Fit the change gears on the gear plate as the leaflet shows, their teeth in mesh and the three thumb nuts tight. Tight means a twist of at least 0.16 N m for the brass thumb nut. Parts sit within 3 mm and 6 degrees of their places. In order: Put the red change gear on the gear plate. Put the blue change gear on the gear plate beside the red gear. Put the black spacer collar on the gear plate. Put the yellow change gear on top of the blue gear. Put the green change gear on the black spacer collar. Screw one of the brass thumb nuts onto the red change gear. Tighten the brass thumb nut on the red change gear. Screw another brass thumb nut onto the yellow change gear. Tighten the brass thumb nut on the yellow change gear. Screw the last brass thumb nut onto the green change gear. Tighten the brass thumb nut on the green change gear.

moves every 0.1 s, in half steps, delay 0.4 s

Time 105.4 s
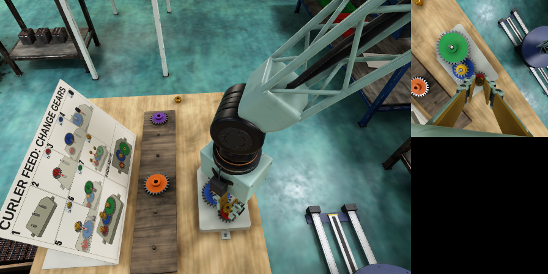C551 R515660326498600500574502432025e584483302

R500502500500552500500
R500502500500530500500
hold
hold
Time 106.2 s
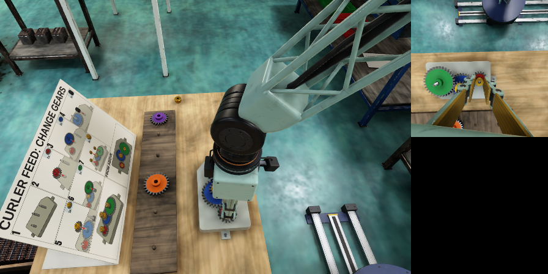C551 R516660326499600502488502401025e584483302

hold
hold
R500500500500500500514
R500500500500500500512
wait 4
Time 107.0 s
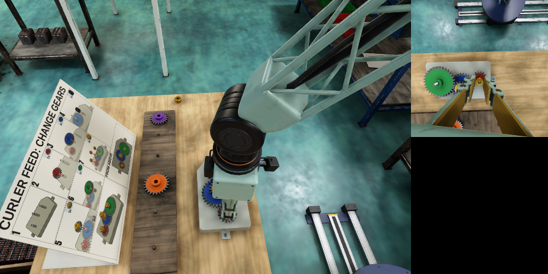C551 R516660326499600502487502401029e584483302

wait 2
R500500500500478500500
R500500500500454500500
R500500500500436500500
R500500500500424500500
R500500500500420500500
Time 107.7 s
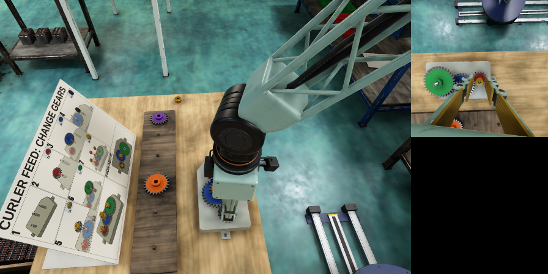C551 R516660326499600502488502401037e584483302

R500500500500418500500
R500500500500418500500
R500500500500418500500
R500500500500418500500
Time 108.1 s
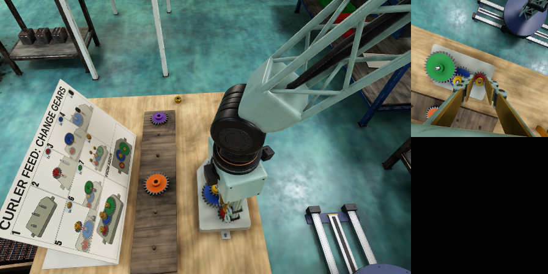C551 R515660326498600501532502405037e584482302

R500500500500418500500
R500500500500420500500
R500500500500420500500
R500500500500420500500
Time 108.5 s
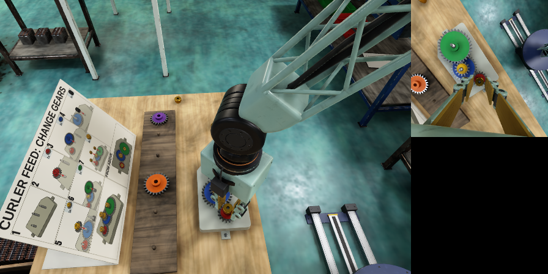C551 R515660326498600500581502442037e584482302

R500500500501418498500
R500500500501418498500
R500500500500418500500
R500500500500420500500
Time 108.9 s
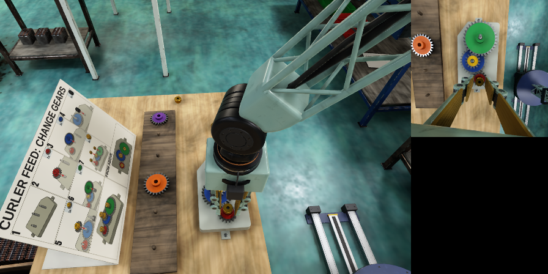C551 R515660326498600498600502500037e584482302

R500500500500420500500
R500500500500418500500
R502500501500420500500
R500500500500420500500
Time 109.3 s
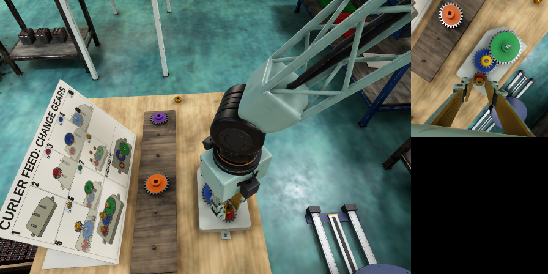C551 R515660325500600498585501553037e584482302

R498500499500418500500
R500500500500418500500
R500502500500420500500
R500502500500420500500
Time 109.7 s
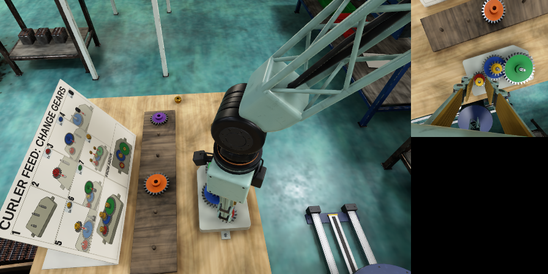C551 R515660325501600498532502595037e584482302

R500500500500418500500
R500498500500418500500
R500498500500418500500
R500500500500420500500
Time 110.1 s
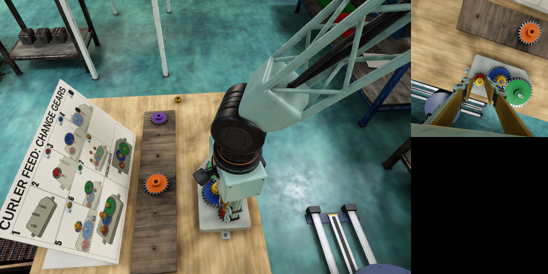C551 R515660325502600499471502596037e584483302

R500500500500420500500
R499500502500418500500
R500500500500418500500
R500502500500420500500
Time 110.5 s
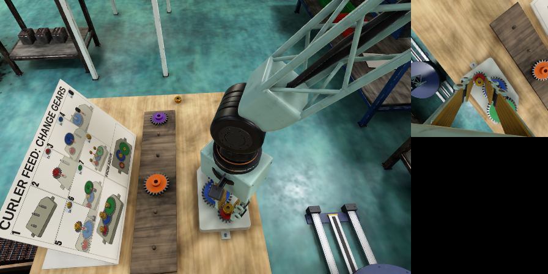C551 R515660324502600500420502560037e584483302

R500500500500420500500
R500500500500418500500
R500500500500418500500
R500500500500420500500
